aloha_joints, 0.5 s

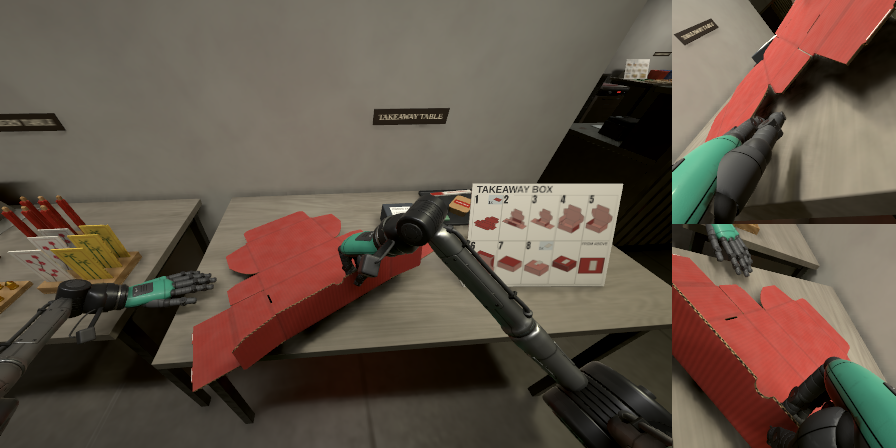R joints 30 30 -29 122 43 -90 4, 432 -80 959, -4 -4 -100, 73 68 -6, 0, tips 17 42 124, 21 54 127, 5 51 124, -11 46 120, -27 48 108. L joints 40 38 -20 33 102 -76 -104, 519 382 765, 14 -27 -95, -43 85 -30, 30, tips 56 -104 75, 27 -144 97, 4 -153 102, -18 -145 97, -40 -123 85. Torso joints 301. Base. Head -5 35. Camera 118 -7 1368, 77 -7 -63, -9 -100 1
[0.690, 0.665, -0.349, 0.584, 1.785, -1.325, -1.810, 0.31, 0.056, -0.104, 0.075, 0.027, -0.144, 0.097, 0.004, -0.153, 0.102, -0.018, -0.145, 0.097, -0.040, -0.123, 0.085, 0.519, 0.517, -0.514, 2.121, 0.751, -1.562, 0.072, 0.00, 0.017, 0.042, 0.124, 0.021, 0.054, 0.127, 0.005, 0.051, 0.124, -0.011, 0.046, 0.120, -0.027, 0.048, 0.108, 0.301, 0.000, 0.000, 0.000, -0.086, 0.612]

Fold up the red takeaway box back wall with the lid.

[0.771, 0.604, -0.363, 0.421, 1.766, -1.334, -1.903, 0.31, 0.056, -0.104, 0.075, 0.026, -0.143, 0.096, 0.004, -0.153, 0.102, -0.018, -0.145, 0.097, -0.040, -0.123, 0.085, 0.551, 0.512, -0.511, 2.108, 0.799, -1.591, 0.039, 0.00, 0.016, 0.078, 0.103, 0.018, 0.023, 0.111, 0.005, 0.048, 0.123, -0.011, 0.043, 0.118, -0.027, 0.047, 0.109, 0.301, 0.000, 0.000, 0.000, -0.086, 0.612]
